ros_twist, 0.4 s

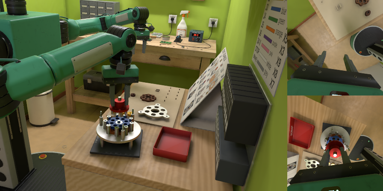R 557 -202 163, 0 0 -100, -88 -48 0, 35. L 470 428 184, 0 0 -100, -70 -71 0, 60. Camera 766 -878 503, -17 90 -41, 98 21 6

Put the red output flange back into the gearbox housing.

right_twist: {linear: {x: 0.000, y: 0.000, z: -0.061}, angular: {x: 0.01, y: -0.01, z: 0.00}}
right_gripper: {position: 0.029}
left_twist: {linear: {x: 0.000, y: 0.000, z: 0.000}, angular: {x: 0.00, y: 0.00, z: 0.00}}
left_gripper: {position: 0.060}
